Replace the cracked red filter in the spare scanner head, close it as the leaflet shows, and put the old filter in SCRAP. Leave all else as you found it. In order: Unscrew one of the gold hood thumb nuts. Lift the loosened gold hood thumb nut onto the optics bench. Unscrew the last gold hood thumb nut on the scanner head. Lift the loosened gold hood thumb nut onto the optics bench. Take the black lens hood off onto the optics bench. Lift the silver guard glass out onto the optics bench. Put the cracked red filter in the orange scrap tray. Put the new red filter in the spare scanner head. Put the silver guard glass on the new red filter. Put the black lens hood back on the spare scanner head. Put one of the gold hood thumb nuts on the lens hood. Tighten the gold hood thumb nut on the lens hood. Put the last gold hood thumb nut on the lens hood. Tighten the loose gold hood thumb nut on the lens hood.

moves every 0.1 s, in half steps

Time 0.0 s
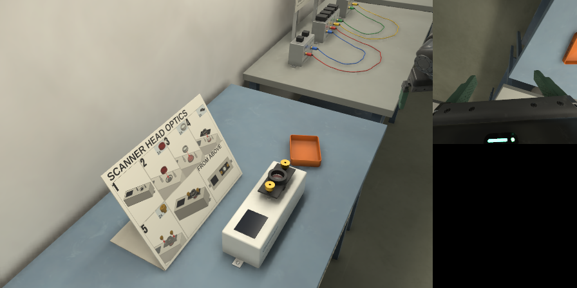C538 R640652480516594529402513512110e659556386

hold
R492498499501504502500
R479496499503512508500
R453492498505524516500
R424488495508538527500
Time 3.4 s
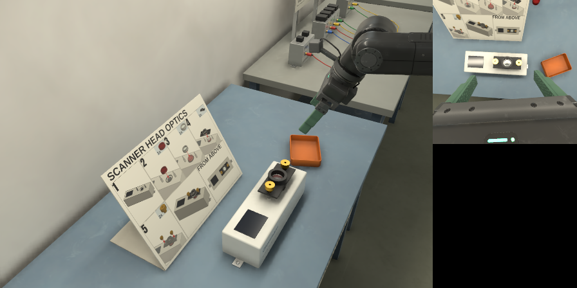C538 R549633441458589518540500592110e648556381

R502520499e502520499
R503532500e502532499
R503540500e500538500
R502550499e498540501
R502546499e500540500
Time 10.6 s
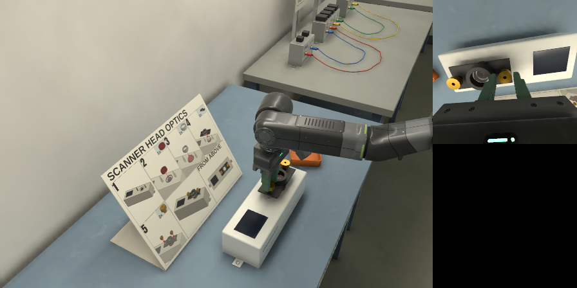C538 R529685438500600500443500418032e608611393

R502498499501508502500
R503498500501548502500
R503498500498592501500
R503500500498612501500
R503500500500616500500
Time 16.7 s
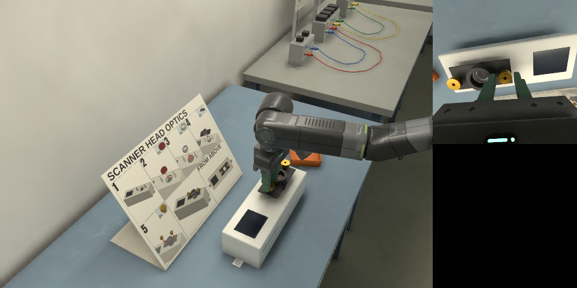C538 R529685438501600500443500418034e608611393

R502496499501508502500
R502496499501548502500
R502498499500592500500
R502500499500612500500
R503500500500616500500
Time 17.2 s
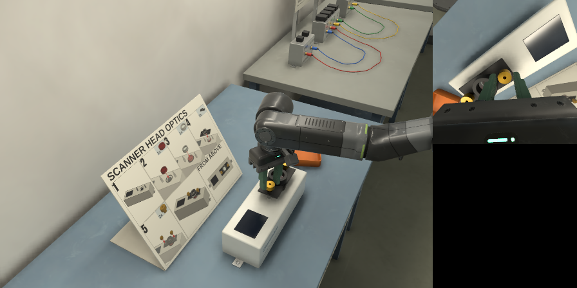C538 R529685438500600500407500463032e609611392

R503498500501616502500
R503498500501614502500
R502498499498614501500
R502500499498616501500
R503500500500616500500
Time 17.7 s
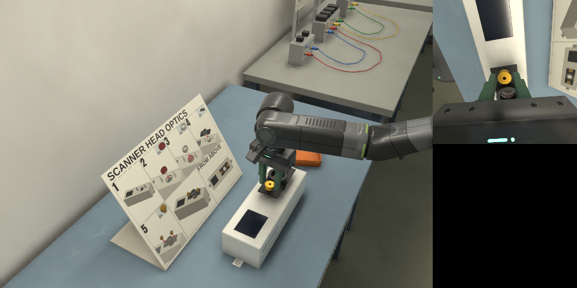C538 R529685438499600500426500567032e609611392

R503498500500614500500
R502498499500614500500
R502498499500616500500
R502498499500616500500
R503498500498614501500
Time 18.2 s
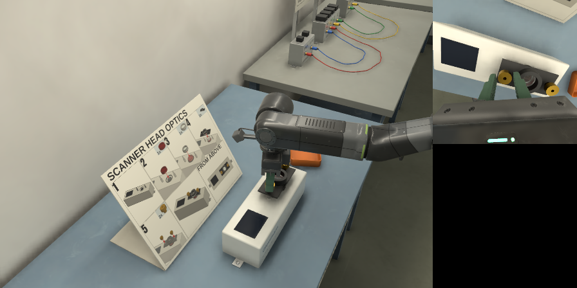C538 R529685437500600501527499596032e609611392

R503498500498614501500
R503498500500616500500
R502500499500616500500
R502500499500614500500
R503498500500614500500
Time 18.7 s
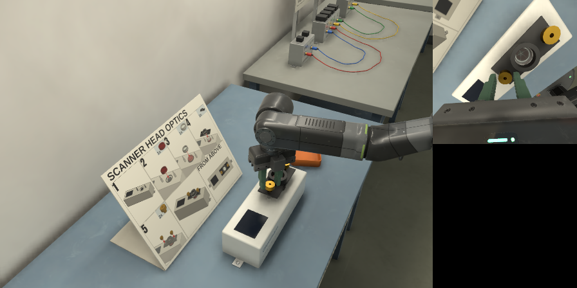C538 R529685437500600500598500520032e609611393

R503498500501614502500
R502498499501616502500
R502498499500616500500
R503498500498614501500
R503498500501614502500
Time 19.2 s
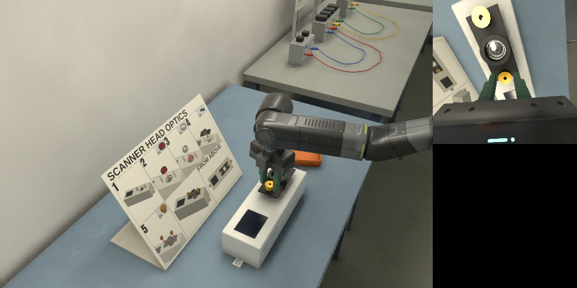C538 R529685438500600500562500421032e609611393

R502498499501616502500
R502500499500608500468
R503498500500566500500
R503498500500522500500
hold
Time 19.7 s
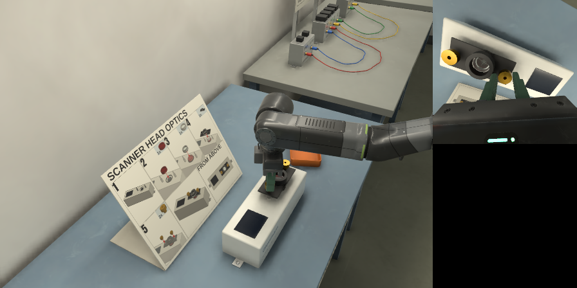C538 R529685437500600500493500400026e609611392

hold
hold
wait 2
R503498500500450500500
R503498500500402500500
R503498500500386500500
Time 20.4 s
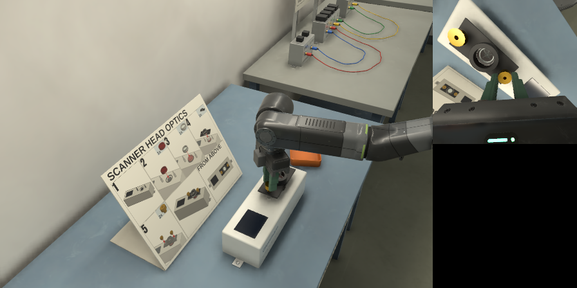C538 R529685437500600500539500408026e609611392

R503498500500386500500
R501498502500386500500
R501498502500384500500
R501498502500384500500
R501498502500386500500
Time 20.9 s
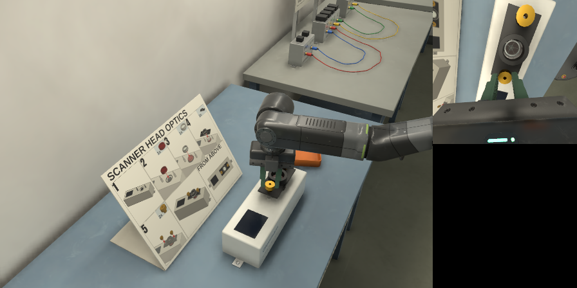C538 R529685437500600500600500494026e609611392

R501498502500386500500
R501498502500384500500
R501498502502384499500
R501498502503386500500
R501498502501386502500
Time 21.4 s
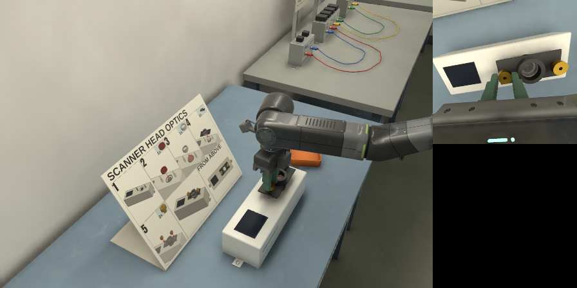C538 R529685437500600500550500586026e609611392

R500498500500384500500
R500498500500384500500
R500498500500384500500
R500498500501384502500
R500498500501386502500
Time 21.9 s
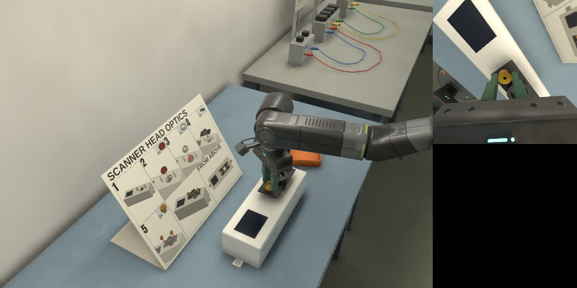C538 R529685437500600500445500584026e609611393

R500498500501386502500
R500498500500384500500
R500498500500384500500
R500498500500386500500
R500498500500386500500
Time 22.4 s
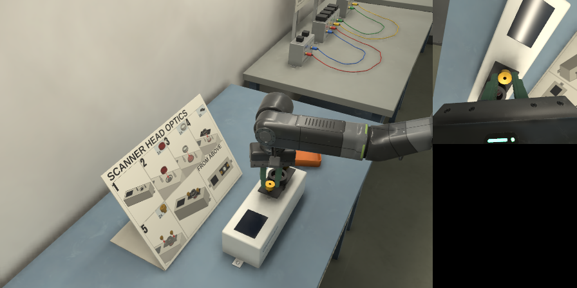C538 R529685437500600500401500489026e609611393

R500498500500384500500
R500498500500384500500
R500498500501392502510
R500498500500434503506
R502498499500478500500
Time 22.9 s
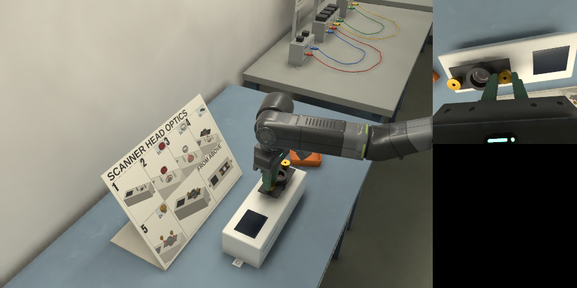C538 R529685438500600500443500418027e609611392

hold
R502498499500508500500
R503498500500550503500
R503500500500594503500
R503498500500612500500
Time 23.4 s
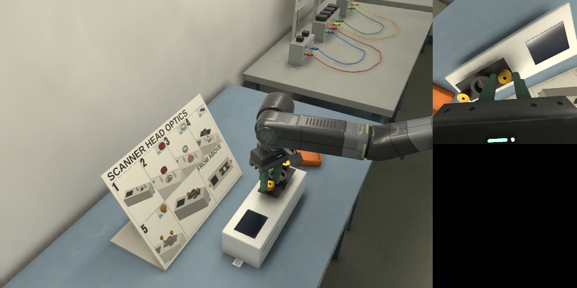C538 R529685438499600500412500453032e609611392

R502498499500614500500
R502500499500614500500
R503498500500616500500
R503498500500616500500
R503498500500614500500
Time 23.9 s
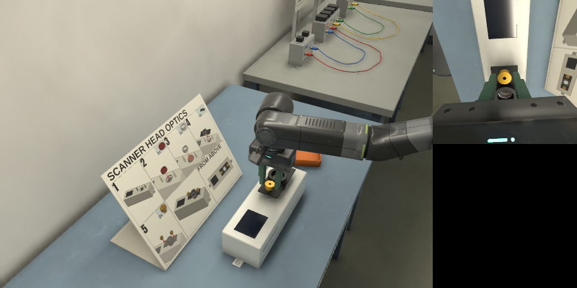C538 R529685438500600500419500558032e609611392

R502500499500614500500
R502500499500616500500
R502498499498616501500
R503498500500614503500
R503498500500614500500
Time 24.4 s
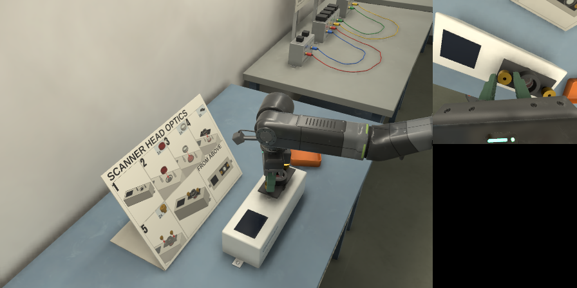C538 R529685438499600500515500599032e609611392

R502498499500616500500
R502500499500616500500
R503498500500614500500
R503498500500614500500
R503498500500616500500
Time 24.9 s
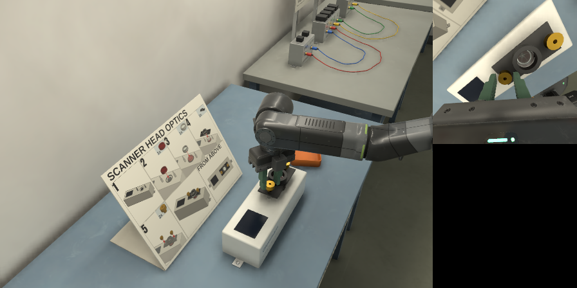C538 R529685438500600500595500531032e609611392

R502498499500616503500
R502498499500614503500
R503498500500614500500
R503500500500616500500
R502500499500616500500
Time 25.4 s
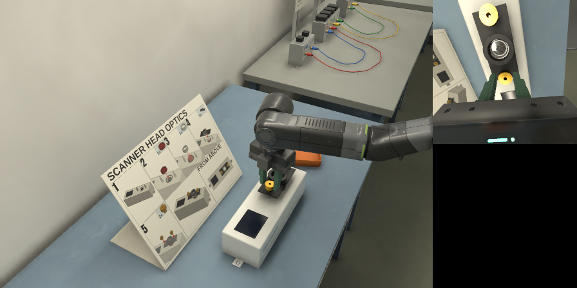C538 R529685438500600500570500428032e609611392

R502498499500614500500
R502498499500614500500
R503498500501608502468
R503498500501566502500
R503498500500522500500
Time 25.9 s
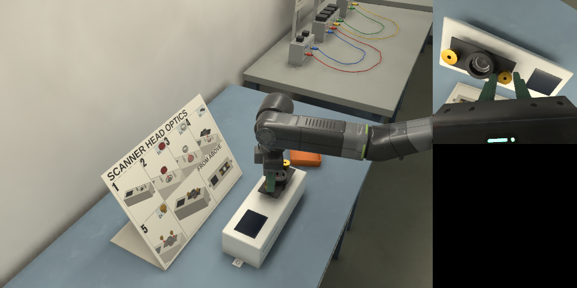C538 R529685438500600500493500400030e609611392

hold
hold
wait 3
R502498499500450500500
R502498499500402500500
R503498500500386500500
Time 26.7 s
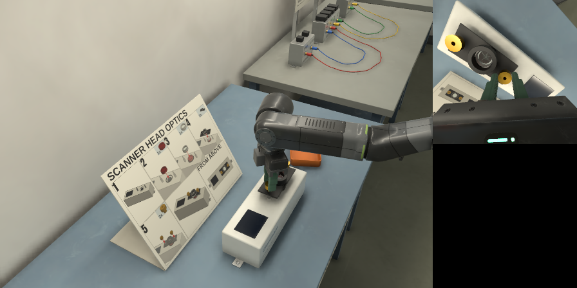C538 R529685437500600501529501404026e609611392

R501498502500386500500
R501498502500386500500
R501498502500384500500
R501498502500384500500
R501498502500386500500
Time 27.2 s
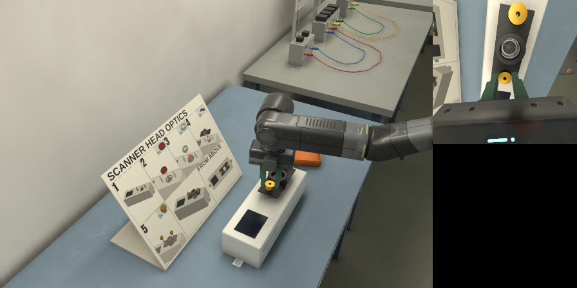C538 R529685437500600500599500483026e609611392

R501498502500386500500
R501498502500384500500
R501498502500384500500
R501498502502386499500
R501498502502386499500
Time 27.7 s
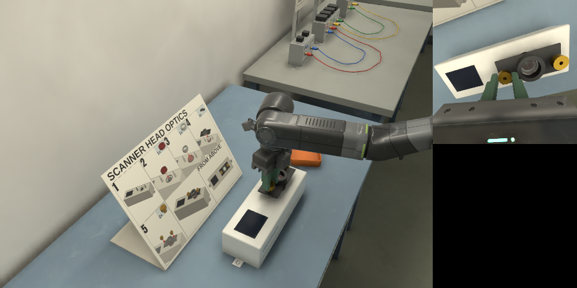C538 R529685437500600500560500580026e609611393

R500498500501384502500
R500498500501384502500
R500498500501384502500
R500498500500386500500
R500498500500386500500
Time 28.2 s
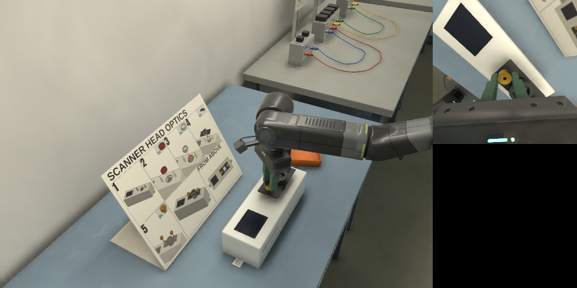C538 R529685437500600500455500589026e609611393

R500498500501384502500
R500498500501384502500
R500498500500386500500
R500498500500386500500
R500498500501384502500
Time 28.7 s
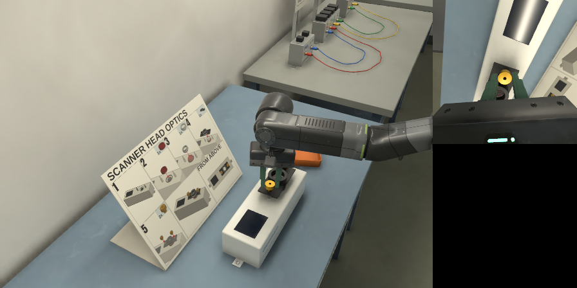C538 R529685438500600500400500500026e608611393

R500498500501384502500
R500498500500384500500
R502498499500392500510
R502498499500434500506
hold
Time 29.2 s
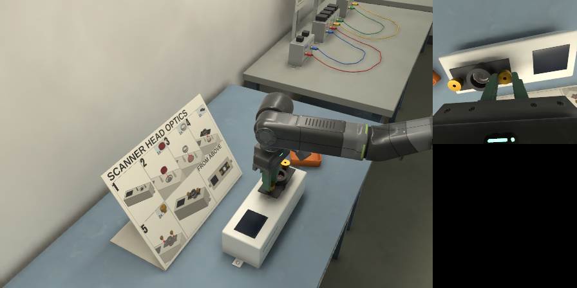C538 R529685437500600500442501419026e609611392

hold
hold
hold
R503498500498508501500
R503498500498548501500
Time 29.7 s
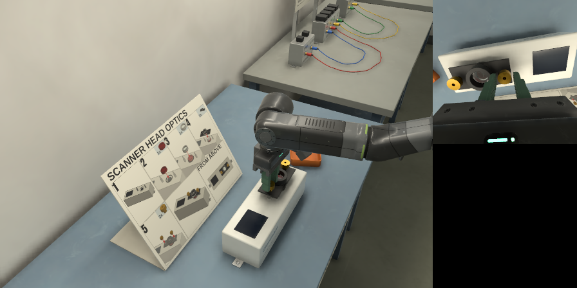C538 R529685437500600500441500419032e609611392

R501498502501592502500
R503500500500610500500
R502500499500614500500
R502498499500614500500
R502498499500614500500
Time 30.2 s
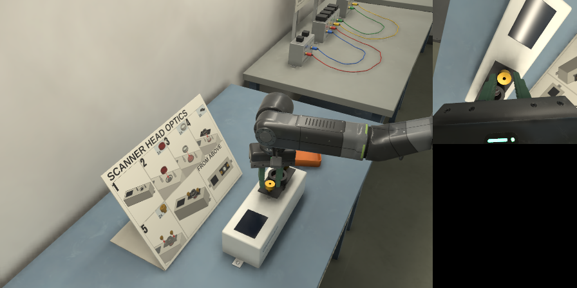C538 R529685437500600500400500506032e609611392

R503498500500614500500
R503500500500614500500
R503498500500614500500
R503498500500614500500
R502498499500616500500
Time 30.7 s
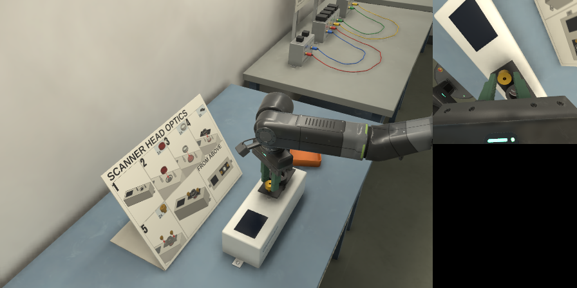C538 R529685438500600500460500592032e609611392

R502500499500616500500
R502498499501614502500
R503498500501614502500
R503498500498614501500
R503500500498614501500
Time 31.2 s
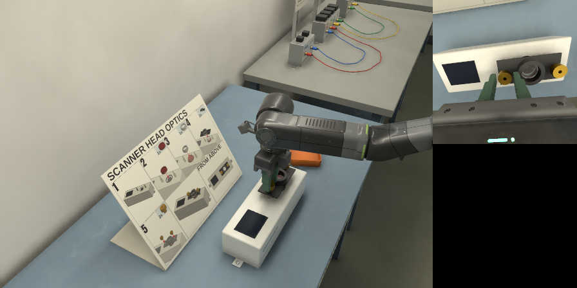C538 R529685438500600500564500577032e609611392

R502498499500614500500
R502498499500614500500
R503498500500614500500
R503498500500614500500
R502498499501614502500
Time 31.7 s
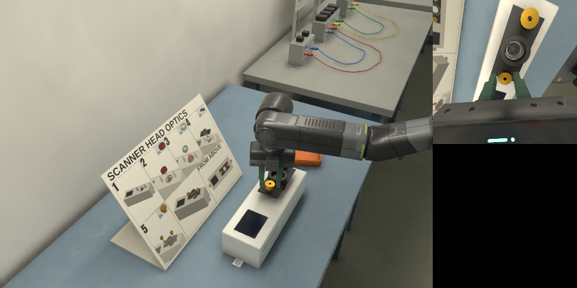C538 R529685438501600500598500479032e608611393

R502500499501614502500
R503498500500614503500
R503498500498614501500
R503498500500614500500
R502500499500606500468
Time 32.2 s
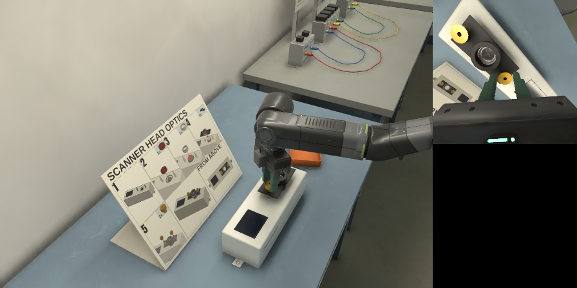C538 R529685438500600500526500403032e609611393

R502498499500566500500
R503498500500524500500
hold
hold
hold
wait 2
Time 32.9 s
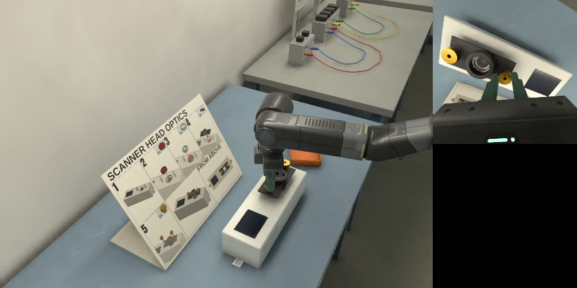C538 R529685437500600500496500400025e609611393

R503498500501450502500
R503498500501402502500
R503498500500386500500
R500498500500386500500
R500498500500386500500
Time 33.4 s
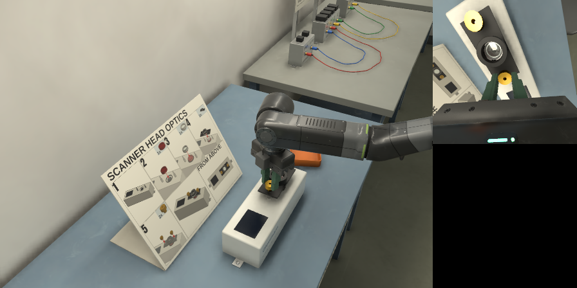C538 R529685437500600500569500428024e609611392

R500498500500386500500
R501498502500386500500
R501498502500386500500
R501498502502386499500
R500498500502386499500
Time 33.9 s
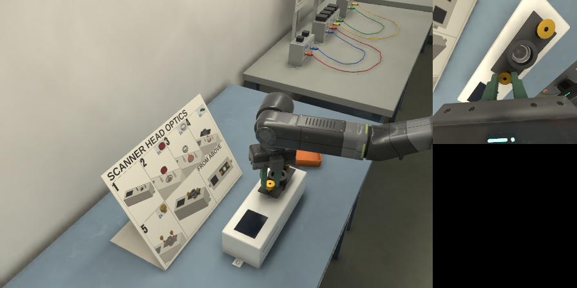C538 R529685437500600500596500529024e609611393

R500498500500386500500
R500498500501384502500
R501498502501384502500
R501498502500386500500
R500498500500386500500
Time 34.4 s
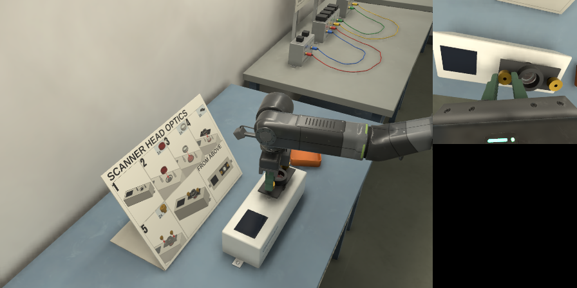C538 R529685437500600500518500598024e609611393

R500498500501386502500
R500498500501386502500
R500498500500386500500
R501498502500386500500
R501498502501384502500
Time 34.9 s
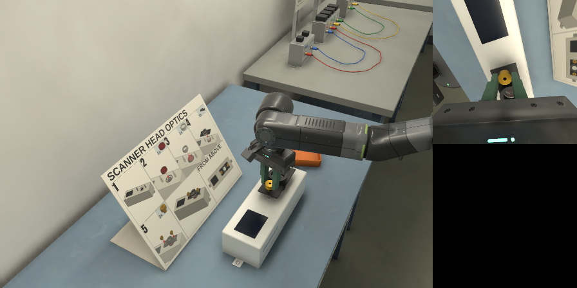C538 R529685438500600500414500551024e609611393

R502496499501384502500
R502496499500386500500
R503494500500386500500
R503494500500386500500
R502494499500386500500
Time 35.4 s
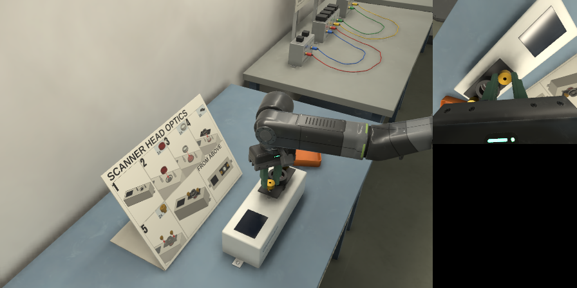C538 R529684438500600500410500456024e609611392

R500494500500394500500
R502486499500434500500
R503478500
R503472500
R503470500
